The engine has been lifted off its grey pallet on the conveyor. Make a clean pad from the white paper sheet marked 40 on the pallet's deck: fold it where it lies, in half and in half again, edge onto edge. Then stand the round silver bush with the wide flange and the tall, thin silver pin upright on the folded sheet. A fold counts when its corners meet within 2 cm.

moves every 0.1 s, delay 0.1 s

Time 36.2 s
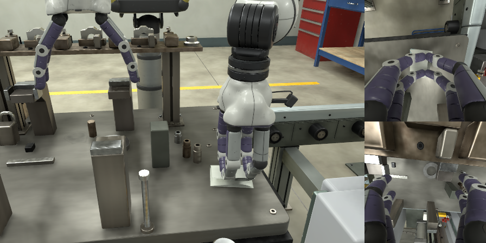C526 R440561438500600500597500524202t529383735i529616735m471616735r471384735e332493483 L535609398500600500504500400000t529511731i529490730m471489730r471510731e570516510

L499507500t500509503i500490504m500490504r500510504
L500505500m500491503
L500504500
L500503500
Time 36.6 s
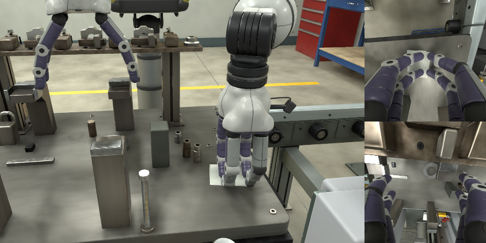C526 R440561438500600500597500524202t529383735i529616735m471616735r471384735e332493483 L535612398500600500504500400011t529519734i529482733m471483734r471518734e569517510

Li500497501m500497501r500502500
Lm500497501r500503500
Lm500496501
L500502500t500507500i500490501m500490501r500508500
L500499500t500520500i500477501m500477501r500520500
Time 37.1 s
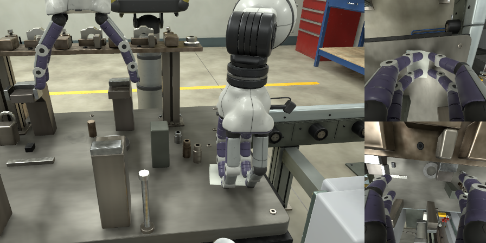C526 R440561438500600500597500524202t529383735i529616735m471616735r471384735e332494483 L535612398500600500504500400014t529520734i529481734m471481734r471521734e569517510

L501494501i500476501m500476501r500516500
L501490502500501500500t500508500i500481500m500481500r500508500
L500487502500502500500i500496500m500497500
L500487502500503500500t500498500i500505500m500506500
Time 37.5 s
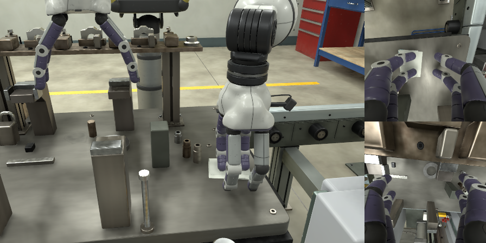C526 R440561438500600500597500524202t529383735i529616735m471616735r471384735e332494483 L535610398500600500504500400057t529539734i529457735m471456735r471538734e571516511

L500487503500503500500i500508500m500508500
L501488504501503501500
L500490504501503501500
L501493503501503500500
